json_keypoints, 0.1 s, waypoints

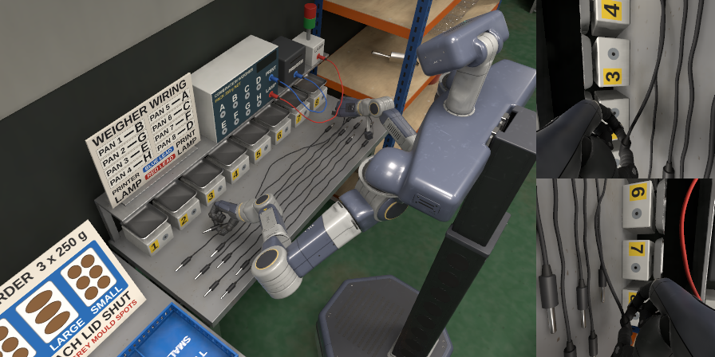R 506 -388 58, 35 -61 -71, 87 49 0, 3, tips 17 34 106, 18 59 108, 6 45 63, -10 42 56, -22 42 51. L 539 331 46, 32 63 -71, -89 46 0, 3, tips 18 -34 106, 18 -59 107, 6 -45 63, -10 -42 56, -22 -41 51. Base. Camera -145 917 1236, 42 -53 -74, -79 -62 -1
{"right": {"points": [463.8, -313.9, 143.1, 495.6, -393.2, 58.2, 515.7, -381.9, 58.3], "thumb": [17.1, 33.8, 106.1], "index": [18.3, 58.5, 107.7], "middle": [6.5, 45.2, 62.6], "ring": [-10.1, 42.5, 55.9], "little": [-22.0, 41.9, 51.0]}, "left": {"points": [500.3, 255.8, 130.7, 528.8, 336.4, 45.6, 549.2, 325.8, 45.6], "thumb": [17.6, -33.7, 105.9], "index": [18.3, -58.7, 107.2], "middle": [6.4, -44.7, 62.7], "ring": [-10.4, -41.9, 56.1], "little": [-21.9, -41.4, 51.1]}, "base": [0.0, 0.0, 0.000]}

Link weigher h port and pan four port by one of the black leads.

{"right": {"points": [396.9, -270.1, 182.7, 448.4, -337.9, 97.4, 463.4, -323.2, 97.4], "thumb": [19.1, 48.8, 97.9], "index": [21.3, 43.8, 99.2], "middle": [6.5, 44.6, 62.3], "ring": [-10.4, 42.0, 56.0], "little": [-21.7, 41.9, 51.2]}, "left": {"points": [435.8, 230.2, 148.8, 482.7, 301.5, 63.8, 498.4, 288.3, 63.8], "thumb": [18.5, -44.3, 100.4], "index": [20.4, -49.2, 101.7], "middle": [6.5, -44.7, 62.6], "ring": [-10.4, -42.9, 56.1], "little": [-21.2, -40.5, 51.7]}}
